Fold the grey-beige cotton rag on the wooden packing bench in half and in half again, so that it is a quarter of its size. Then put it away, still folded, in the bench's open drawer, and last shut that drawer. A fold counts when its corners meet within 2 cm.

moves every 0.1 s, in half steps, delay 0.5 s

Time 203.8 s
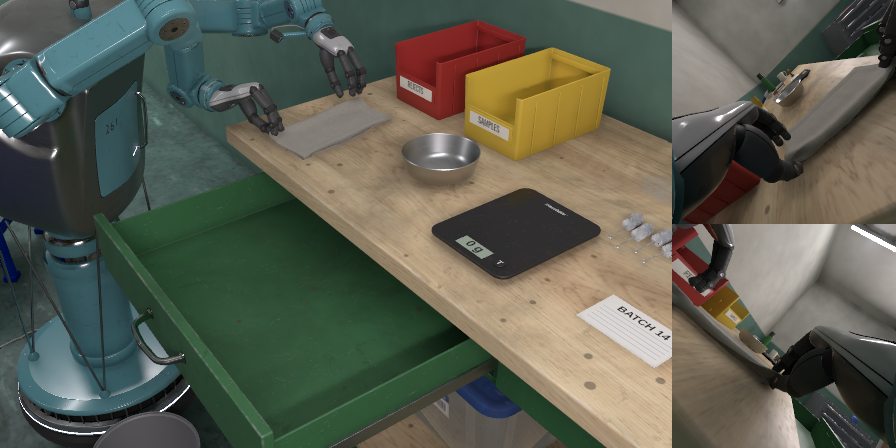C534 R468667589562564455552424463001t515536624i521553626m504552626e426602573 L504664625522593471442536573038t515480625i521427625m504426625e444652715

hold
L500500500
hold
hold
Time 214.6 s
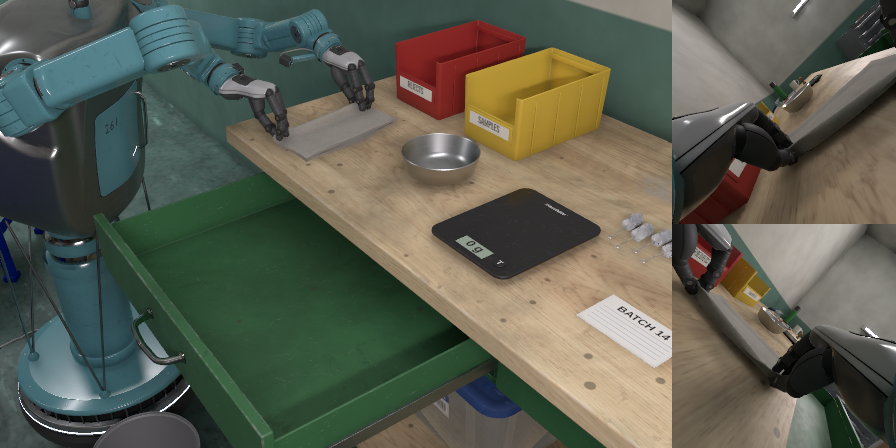C534 R471668586540587471571451449001t515536624i521552626m504551625e431607549 L511669617532586461445550566000t515463625i519448626m504448625e444663708

R500498500t501508497i499496498m501502499 L500500500t501490496i501505498m500498499
R500496500t500493500i500513501m500514500 L500498500t500507499i502488500m500485500
R500496500t500483500i500520500m500519500 L500496500t500518499i502477499m500478500
R500496500t500480500i500523499m500522500e495490507 L500496500t500521500i501478500
R500492500t500486500e492480507 L500492500501500502500t500515500i500484499m500488500e507490502
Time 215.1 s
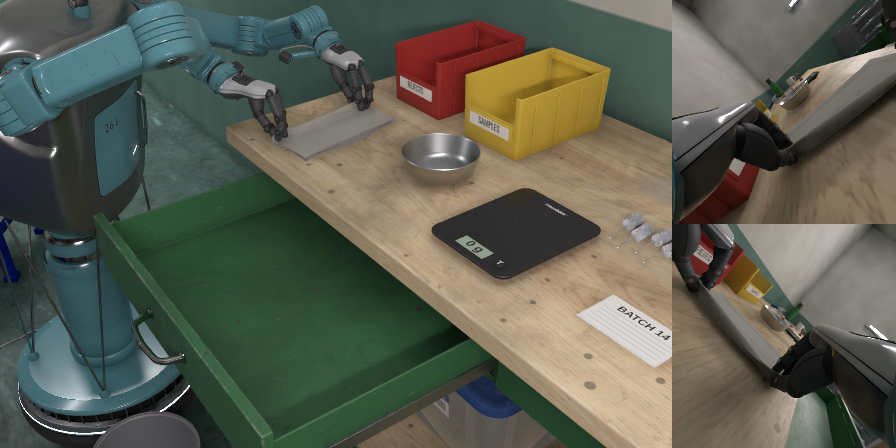C534 R470669587538588473572453449001t515536624i521552626m504551625e431606549 L510669617530588463444548568000t515463625i519448626m504448625e445662708

R501476502505500506500t500492500i500507499m500507500e483466496 L498476504507500505500t500509500i500494500
R503458503508498512500t500495500e480464480 L495460507511500509500t500507500
R508452501510494512500t500499500e478466466 L492454509510496512500t500502500
R516462500512486511500e482480455 L492464509506488513500t500499500
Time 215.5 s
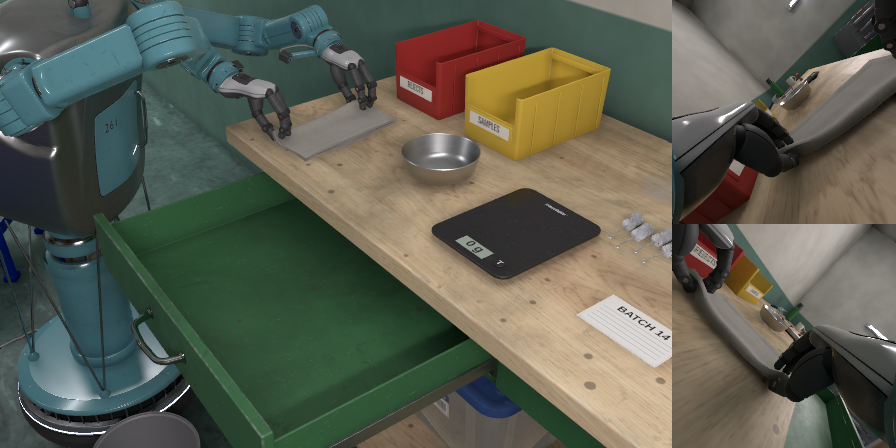C534 R470668587538588473572453449024t515527624i521566626m504566625e430605548 L510668617530588463444547568025t515473624i521434626m504432625e445662708

R519474497511476509500e487498440 L494476511500480513500
R517484496511468506500e489510425 L494486508496476511500
R520486496511464504500t500501500 L495490510495472510500
R523486496513462502500 L494490511495472510500
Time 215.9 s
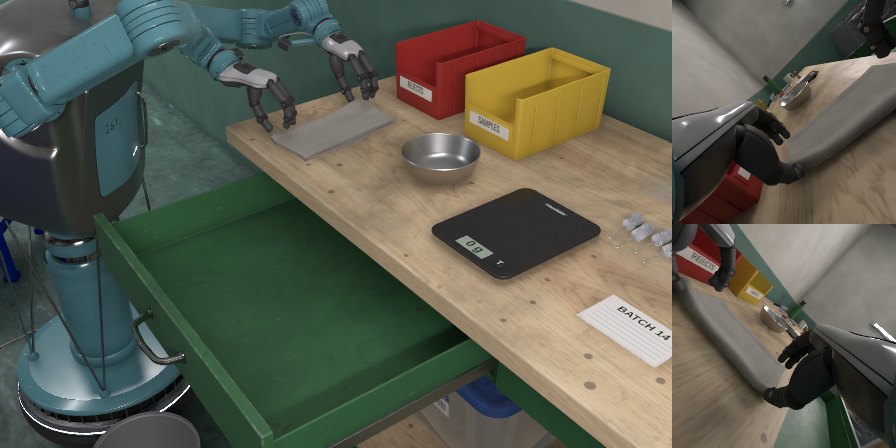C534 R470662587534591477575459448045t515516624i521576625m504576625e427599547 L509662618526591468442542570046t515484624i521423626m504424625e447658708

R527486495514462504500 L492490512495472512500
R529486494514462504500 L491492511495472512500
R529488494513462502500 L489494509496470511500
R529488496513464502500e476518444 L491492508495470510500
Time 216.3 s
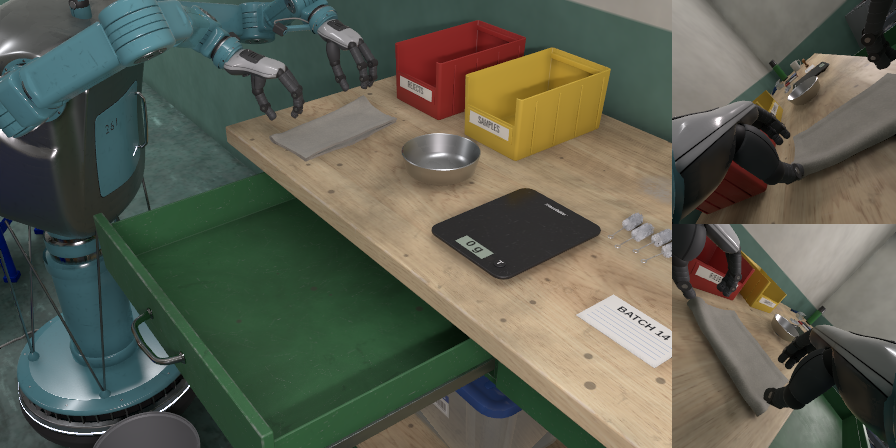C534 R474657587531594490585467460045t515517624i521576625m504576625e424598536 L508658620522593471429536560044t515483624i521423626m504424625e449654707

R529490496512464505500 L490492503494472511500
R530492498512462505500 L489494499495472512500
R530492498510462505500 L488494495496472511500
R531492499508462506500 L487496490495470510500
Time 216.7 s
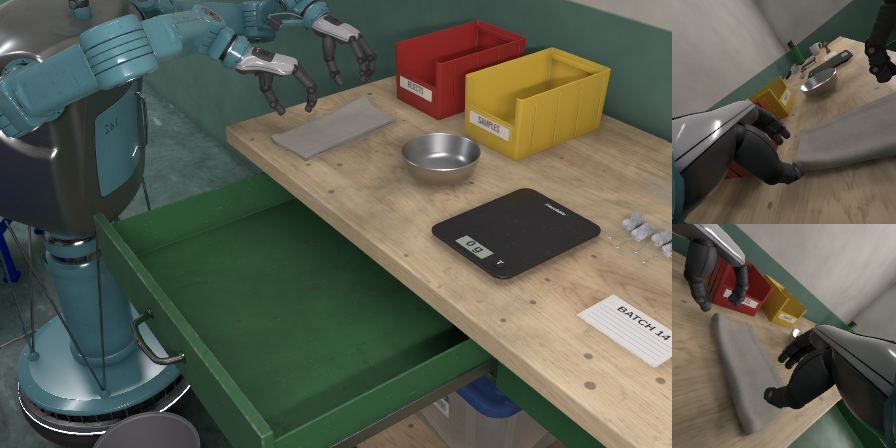C534 R480654587529595507594472482044t515517624i521576625m504576625e420601521 L506656623521594472415532543044t515483624i521423626m504424625e449653706

R534494503507462508500 L485498486494468508500
R537496503504464507500 L482498479495466507500
R537498503501464507500 L481500472495466507500
R534500505501462507500 L481502469495466507500
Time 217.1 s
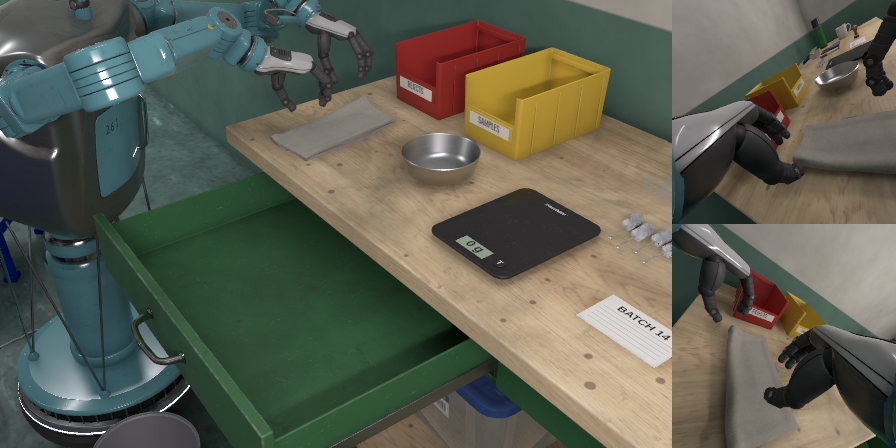C534 R485652587522595522597476506044t515517624i521576625m504576625e416606511 L504655623519594472406526523044t515483624i521423626m504424625e451652704

R532504507501460507500 L483504467495466507500e516488442
R531506505501462507500 L481504466495466507500e514478446
R526508506502462509500 L484506469495468507500e512472453
R524514506502462509500 L486510472495468507500e510474457
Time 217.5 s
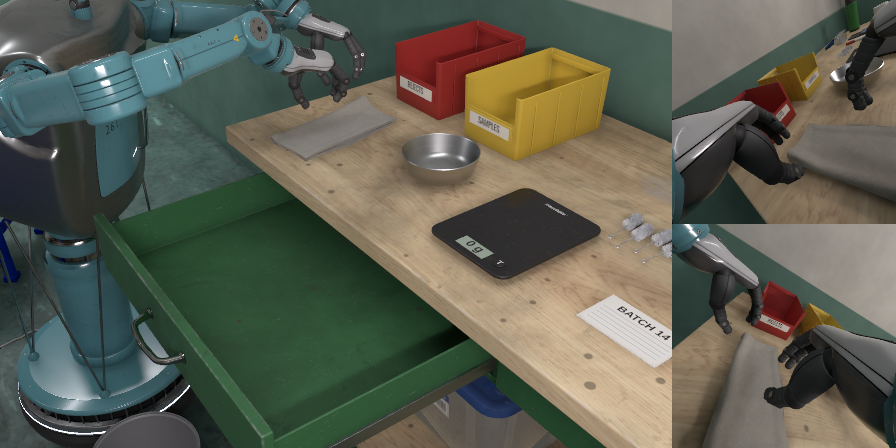C534 R491651587511595529594481527044t515517624i521576625m504576625e417611510 L501654621520594473402521502044t515483624i521423626m504424625e454652696

R528530508501468507500 L484522469495472507500e509476458
R531544508500474503500 L481532463495476504500e507478462
R525550508500480503500 L484538469497482503500e503484473
R518546506500484503500 L487536479497486503500e501488483
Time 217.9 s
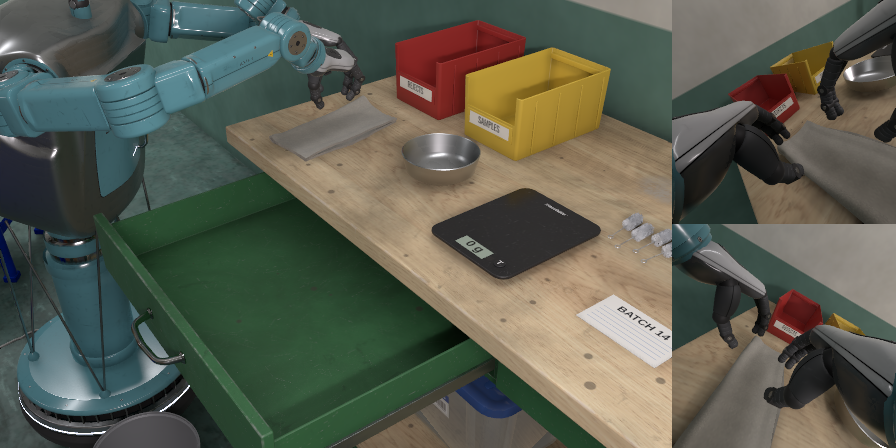C534 R498652589495595531583486555044t515517624i521576625m504576625e424618515 L497655613522594474405515474044t515483624i521423626m504424625e457649685

R510528502498492501500 L494522490
hold
R502502499
hold
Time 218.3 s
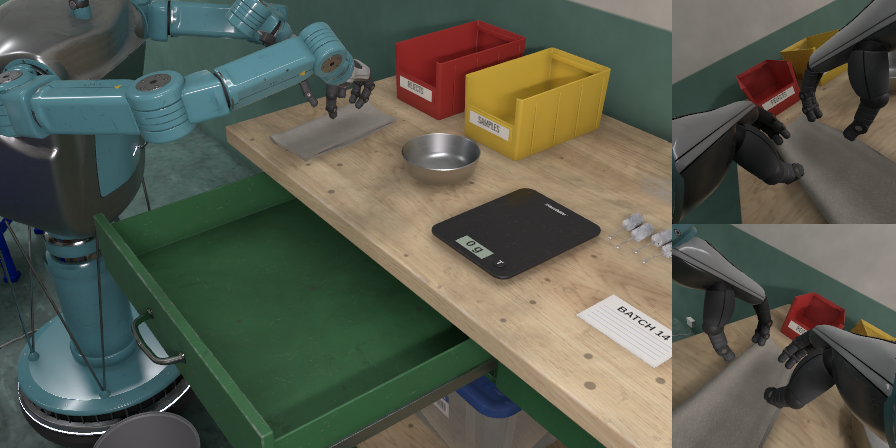C534 R503659590484594530569489572044t515517624i521576625m504576625e431626527 L493660606524594476411511456044t515483624i521423626m504424625e459644676

hold
R500506500 L500508500
R499518498 L500518500
R500526500 L500526500
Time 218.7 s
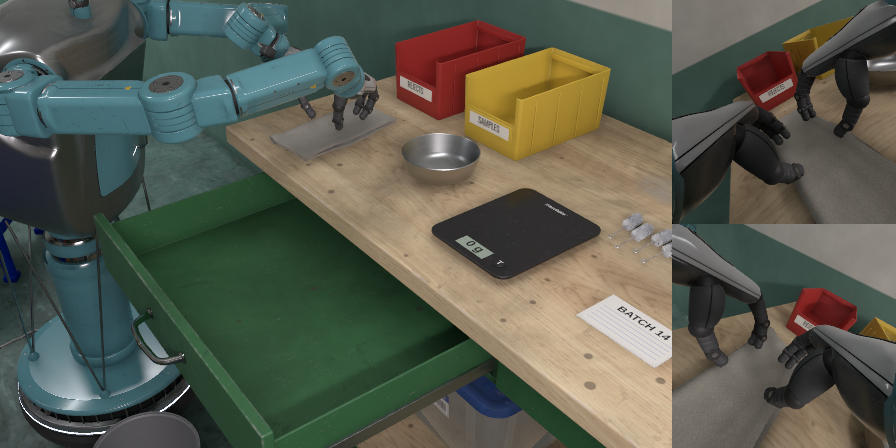C534 R505664591481594528565490575044t515517624i521576625m504576625e434630534 L492664604524594476413510451044t515483624i521423626m504424625e459643673

R502526499 L500526500
R502520499 L498520501
R500514500 L500514500
R498510501 L502510499
R498512501
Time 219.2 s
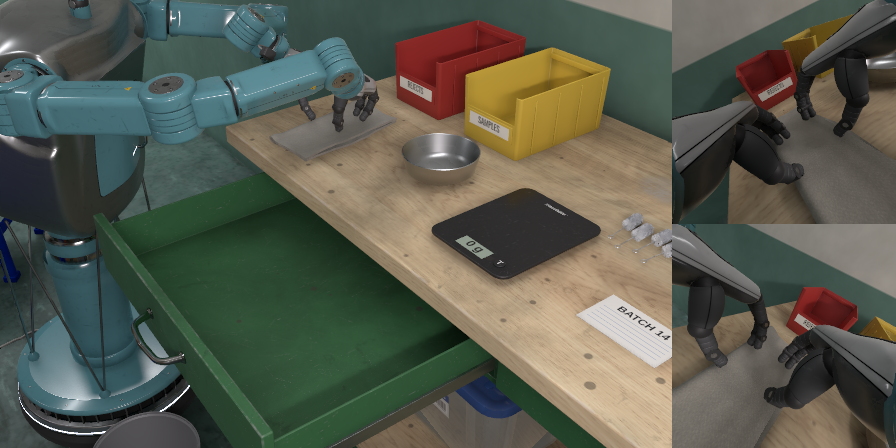C534 R505665591481594528565490575044t515517624i521576625m504576625e434631533 L492666605524594476413509452044t515483624i521423626m504424625e459644674

Rt500499501
R501510502 L503510500t499501501
hold
hold
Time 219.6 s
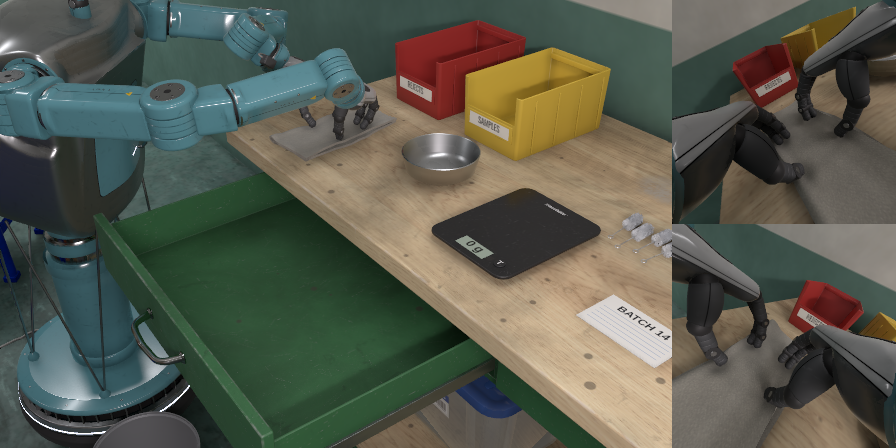C534 R505669591482594528565490575044t515518624i521576625m504576625e434633533 L492669605524594475413509452044t516482624i521423626m504424625e459646674

hold
Rt499498500
Rt500502500i500498500m500497500 Lt499497500i500504500m500502501
R500510500t500505500i500496500m500495500 L502510499t499495500i500506500m500505501
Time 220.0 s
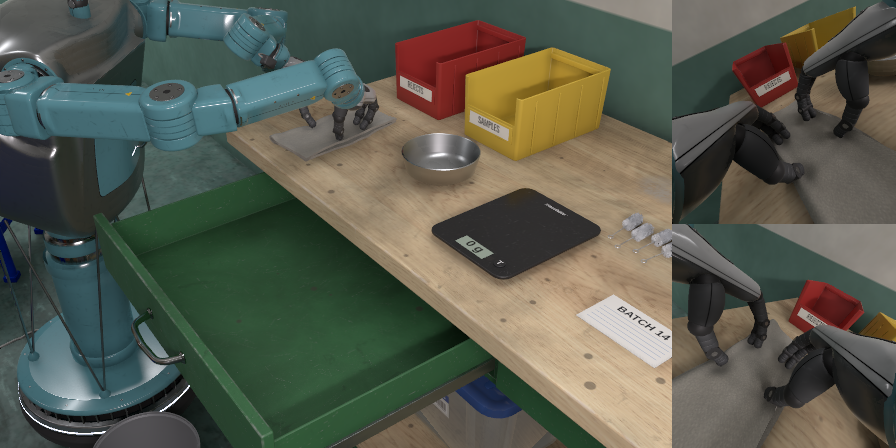C534 R505669591482594528565490575043t515518624i521576625m504576625e434633533 L492669605524594475413509452044t516482624i521423626m504424625e459646675

Li500506500m500505500
R501508502i500496500m500495500 Lt499495500i500506500m500506500
Rt499504500i500496500m500495500 Lt499495500i500506500m500506500
Rt499504500m500495500 L503508500t499495500i500506500m500506500
Rt499505500i500496500m500495500 Lt499494500i500506500m500506500
R502510499t499505500m500495500 Lt499494500i500506500m500506500
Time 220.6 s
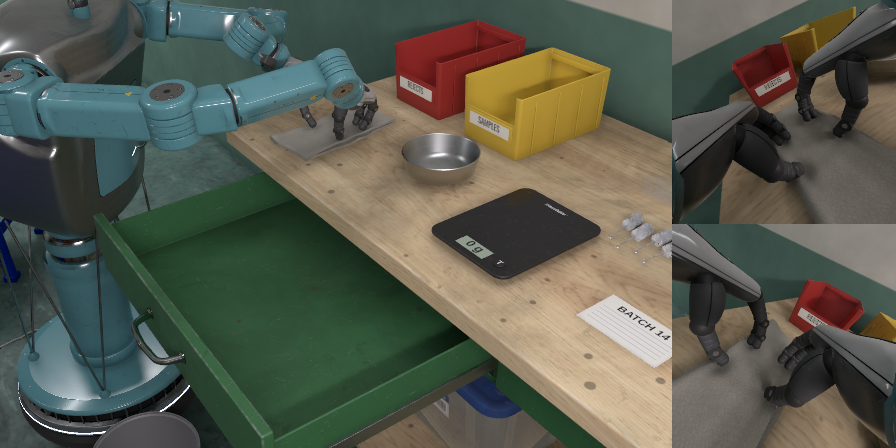C534 R505669591482594528565490575039t516520624i521574625m504574625e434633533 L492669604524594475413509452039t516481625i521428626m504426626e459646675

Rt499505500i500496501m500495500 Lt499494500i500506500m500506500
Rt499505500m500495500 L501510502t499493499i500507499m500506499
R500510500t499505500i500496500m500495500 Lt498494499i500507499m500506499
Rt499505500i500493500m500495500 Lt498494499i500506499m499506499
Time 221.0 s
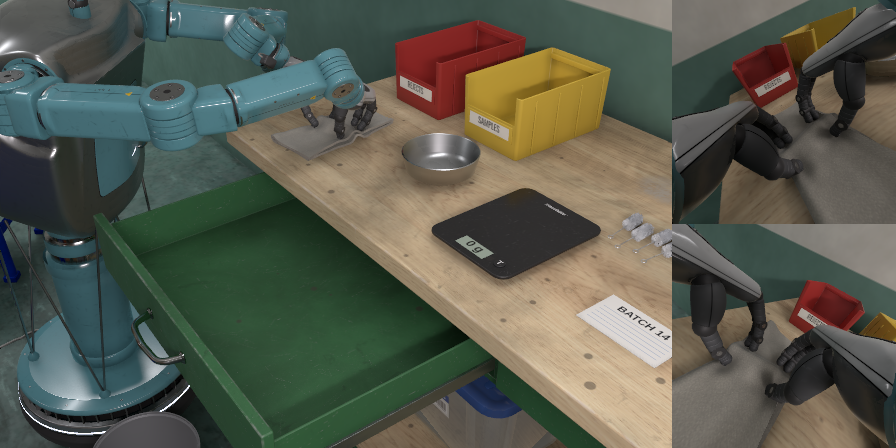C534 R505669591482594528565490575031t516523625i521570625m504569625e434633533 L492669604524594475413509452029t516477625i521435626m504432626e459646674

Rt499505500m500495500 Li500505500m499503500
Rt499506500i500494500m500495500 L502510499t499495500i500505500m500499500
Rt499506500i500493500m500495500 Lt499495500i499506500m500499500
R502512499t499507500i500493500m499500500 Lt499498500i499507499
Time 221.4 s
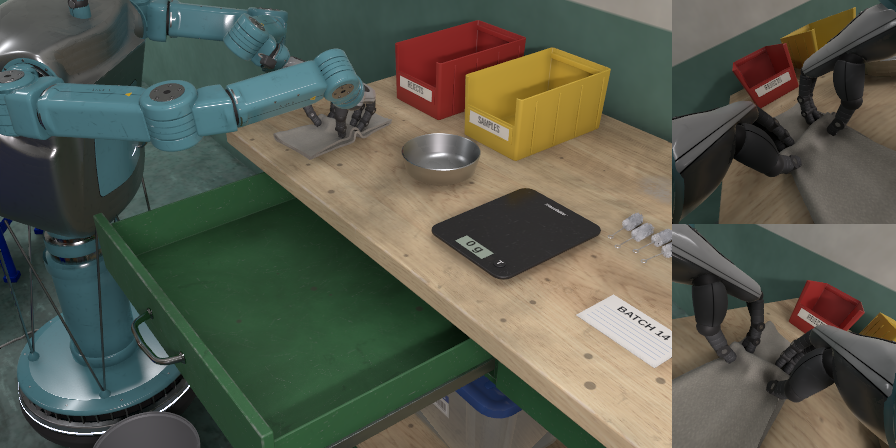C534 R505669591482594528565490575022t516528625i521566626m504564625e434633533 L492669605524594475413510452016t517470625i521442626m505437626e459646674

Rt499508499i500492499 Lt499497499
Rt499504499i500491498 Lt499490497i499507497m500503499
Rt500507498i500494498m500499500 Lt500484495i499510496m500504499
Rt500513496i499492497m500497499 Lt501480493i499512495m500506498
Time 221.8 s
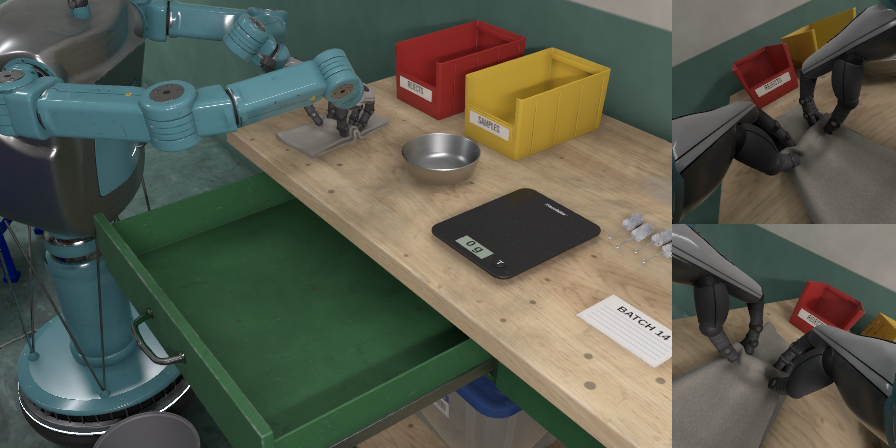C534 R505669591482594529565490575012t516533625i521559626m505560626e434633533 L492669604524594475413510452011t516468625i522446626m504439625e459646674

Rt501519494i498489495m500496498
R503510497t501522492i498486494m500495498
Rt501521493 Lt500480494
R503510497
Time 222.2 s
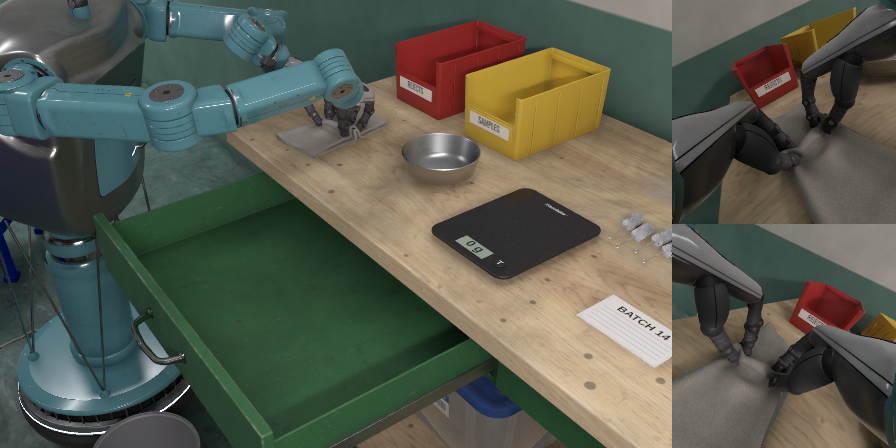C534 R505669591482594529565490575008t516534626i522555627m504560625e434633533 L492669604524594475413510452009t516468625i521449626m504439625e459646674

hold
Lt500479493i498511495m500504499
Ri498486495
hold
R505502496500502500500 L503502500502500499500
R508486493503504497500 L508484501505504496500e504472505
R513462491506508492500 L517462498506508492500e506442510
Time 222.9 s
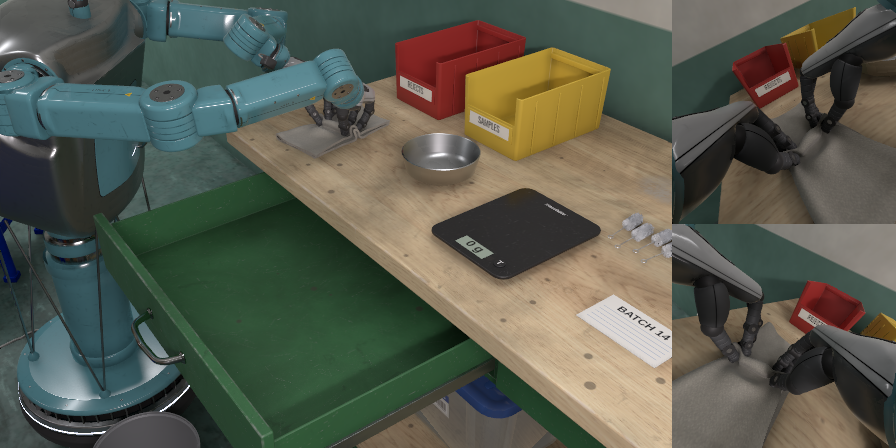C534 R505669591482594529565490575005t516537625i522555626m504559624e434634533 L492669604524594475413510452006t516467625i522450625m504442624e459646674

R519436489511514488500 L526436499505512488500e505424515
R524424488512516487500 L533426498505516485500e500434516
R532430485512518487500 L543430498507520483500
R539440485511522488500 L551440495507522483500
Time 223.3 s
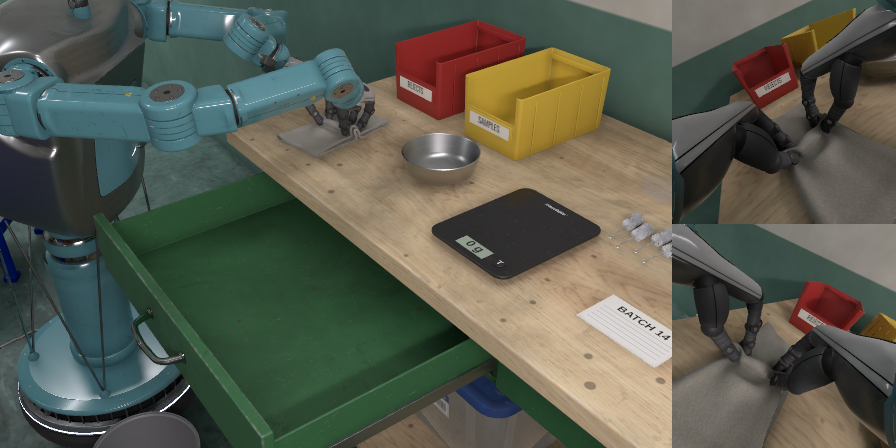C534 R505669591482594529566490575005t515537625i521555627m504558624e434633533 L492669604525594475413510452005t516466625i520448626m504443624e459646674

R545448482511524488500 L559448494504524483500
R548454482511524485500 L564452495504524483500
R551458483510524484500 L569456494504524483500
R547462484508522488500 L562462492503522485500
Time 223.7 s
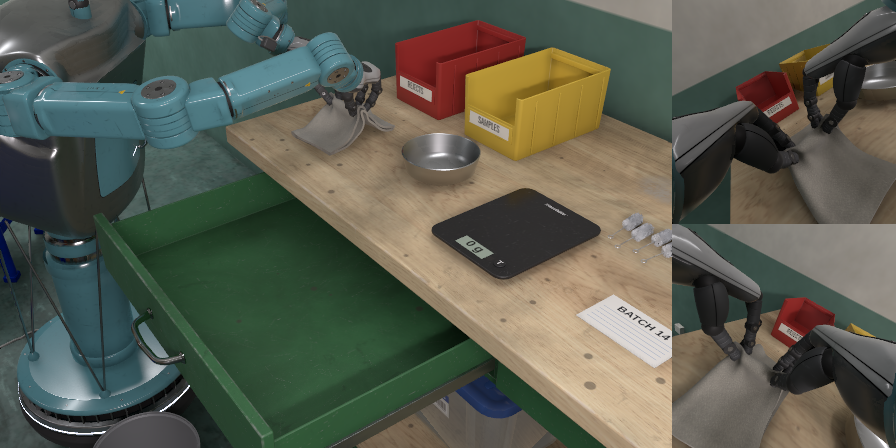C534 R510656589493593537571479567005t515537625i520556627m504558625e432630529 L499656604531592477410521461005t516465625i520447626m504444624e460633677

R535472488508518491500 L549472495502518487500
R523484493505512493500 L531482499501512492500t500482494
hold
hold
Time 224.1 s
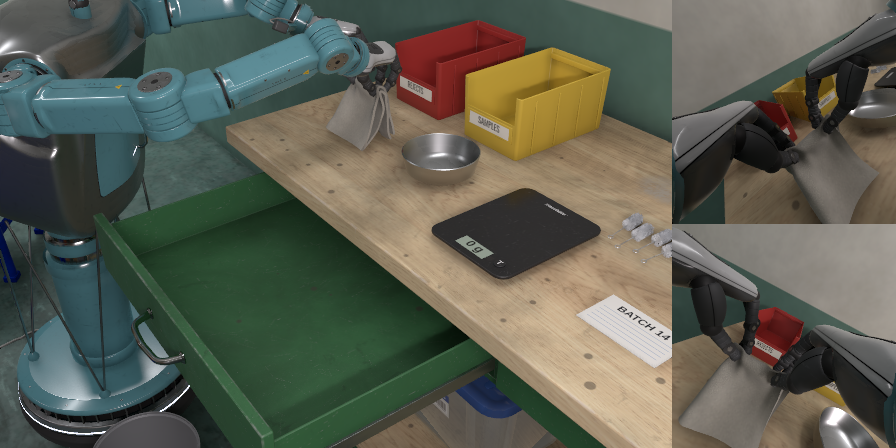C534 R518646586506590543578469554005t514538625i521556627m504559625e432627529 L509646603537590475408531475004t517465625i520447626m504444624e459629679

R500500500
hold
Li500516494
L500500500
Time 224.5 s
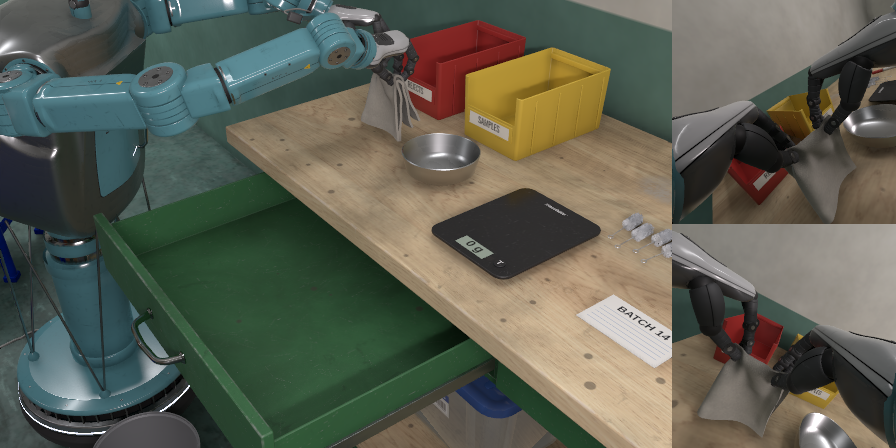C534 R527640584518587546582460542005t514538625i521556627m504559625e432625530 L520640601541587472409539488004t517464625i520447626m504444624e459627681

hold
Lt499481493m500502499
Lm500503499
hold
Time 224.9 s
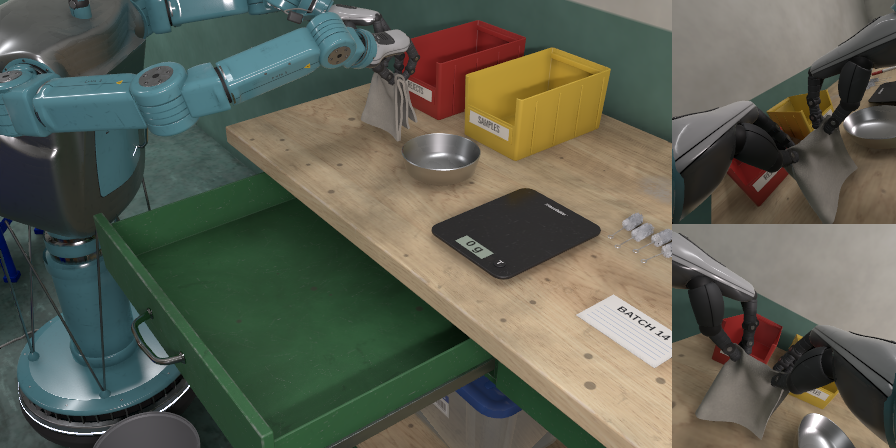C534 R527640584519587546582460542005t514538625i521556627m504559625e432625531 L520640602541587472409539488004t517464625i520446626m504444624e459628681

L500500500502500499500
hold
R499508498 L499508498
R492524497 L492526497
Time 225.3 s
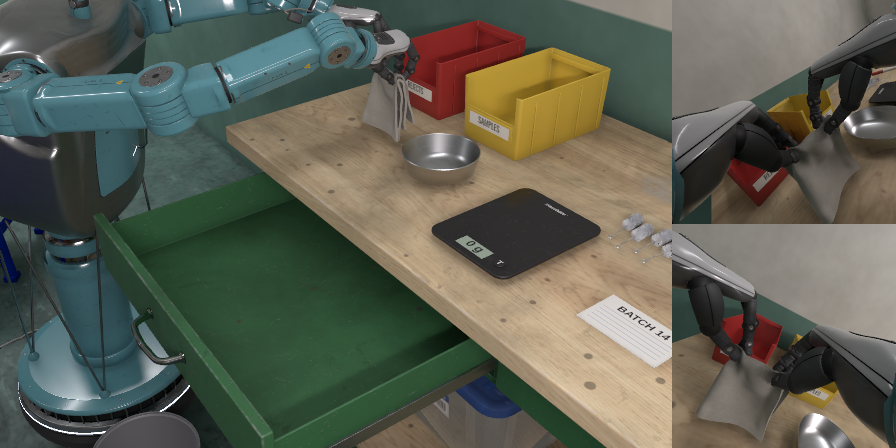C534 R527640584519587546582460542005t514538625i521556627m504559625e432625531 L520640602541587472409539488003t518464625i524448626m504444624e459628681

R482538492500500497500e489516457 L481542493500500497500
R466538485 L464542486
R449532478502500496500 L449534481502500496500
R438522474503500495500 L438524477500500494500
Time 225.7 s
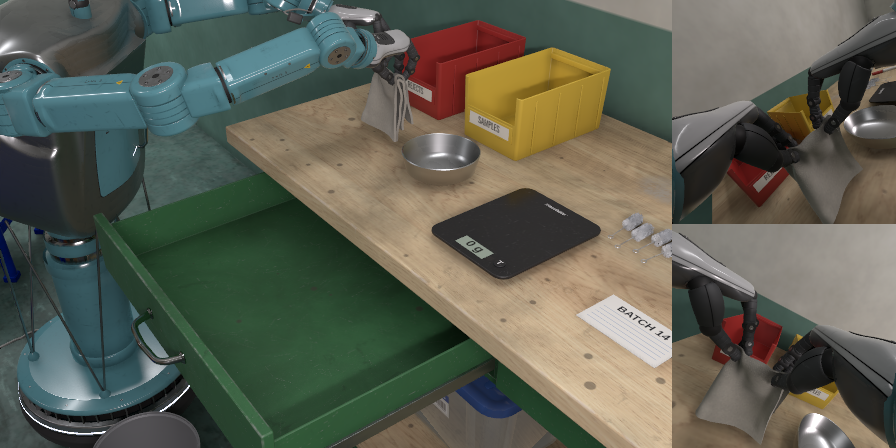C534 R527640584519587546582460542005t514538625i521556627m504559625e432625531 L520640602542587472409540488003t518464625i524448626m504444624e459628681

R432520474503498495500 L434522475500500494500
R434526475505498496500 L437526475502500496500e501508480
R437532475505500496500 L438532477502500496500e502508477
R441534477503500495500 L441536477500500494500
